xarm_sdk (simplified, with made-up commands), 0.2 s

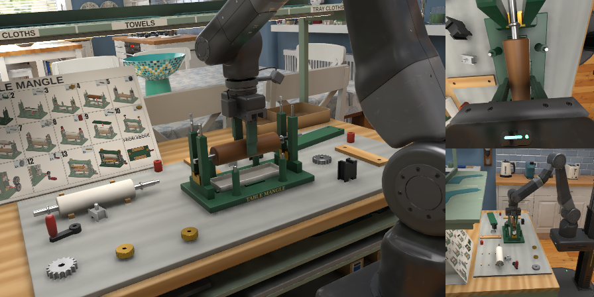R 511 26 888, 0 0 -100, -100 0 0, 43. Base. Camera -240 480 1184, 84 -44 -32, -49 -87 -7
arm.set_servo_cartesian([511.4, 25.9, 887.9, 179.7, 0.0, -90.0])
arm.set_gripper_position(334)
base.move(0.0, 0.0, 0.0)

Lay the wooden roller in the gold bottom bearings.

arm.set_servo_cartesian([510.3, 25.5, 887.2, 179.7, -0.1, -89.9])
arm.set_gripper_position(258)
base.move(0.0, -0.2, 0.0)
